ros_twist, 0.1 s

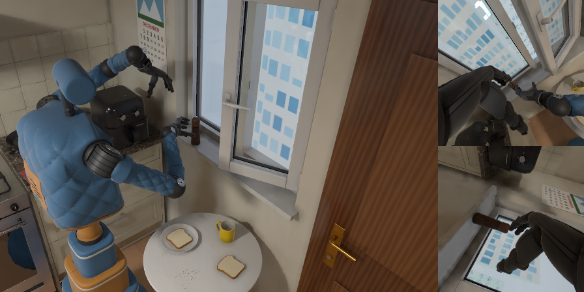R 602 -7 1217, 91 -14 -40, 17 98 5, 78, tips 17 -1 124, 28 94 125, 6 94 125, -17 94 121. L 432 -6 1479, 0 0 -100, -100 0 0, 96, tips 17 13 122, 29 -106 123, 6 -107 125, -18 -107 121. Camera -415 -1329 2221, 57 61 -55, 75 -66 5

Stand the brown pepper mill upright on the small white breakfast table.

right_twist: {linear: {x: 0.082, y: 0.208, z: -0.042}, angular: {x: -0.07, y: -0.13, z: 0.23}}
right_gripper: {position: 0.078}
right_thumb: {thumb_x: 0.000, thumb_y: 0.000, thumb_z: 0.000}
right_index: {index_x: 0.000, index_y: 0.000, index_z: 0.000}
right_middle: {middle_x: 0.000, middle_y: 0.000, middle_z: 0.000}
right_ring: {ring_x: 0.000, ring_y: 0.000, ring_z: 0.000}
left_twist: {linear: {x: 0.000, y: 0.000, z: 0.000}, angular: {x: 0.00, y: 0.00, z: 0.00}}
left_gripper: {position: 0.096}
left_thumb: {thumb_x: 0.000, thumb_y: 0.000, thumb_z: 0.000}
left_index: {index_x: 0.000, index_y: 0.000, index_z: 0.000}
left_middle: {middle_x: 0.000, middle_y: 0.000, middle_z: 0.000}
left_ring: {ring_x: 0.000, ring_y: 0.000, ring_z: 0.000}
